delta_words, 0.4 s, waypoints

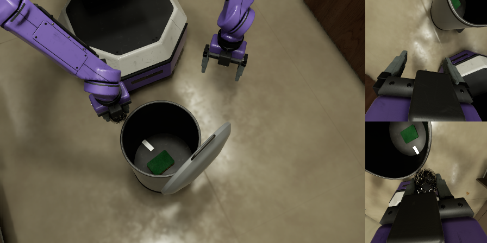R -171 866 347, -2 100 3, -89 -1 -45, 49. L 141 856 480, -5 98 -17, -97 0 26, 94. Camera 1278, 3 94 35, 100 -3 0

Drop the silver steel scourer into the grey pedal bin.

R right 91 down 35 near 37 tipnear 2 tipright 1 close 2 L right 0
